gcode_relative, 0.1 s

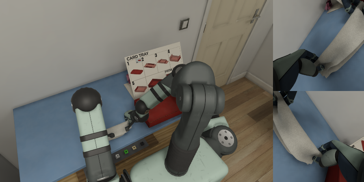R 472 -42 39, 2 0 -100, 99 11 2, 3, tips 14 35 103, 18 51 105, 3 50 104, -11 45 102. L 474 155 39, 3 0 -100, -99 10 -3, 2, tips 14 -35 102, 17 -51 105, 3 -50 104, -10 -47 103. Base. Camera -87 206 911, 62 -33 -71, -47 -88 0

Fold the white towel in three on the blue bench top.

T1 G91 G1 X-0.3 Y0.2 Z5.6 A0.0 B0.0 C0.0 S0.0
T2 G91 G1 X0.0 Y-0.2 Z5.3 A0.0 B0.0 C0.0 S0.6
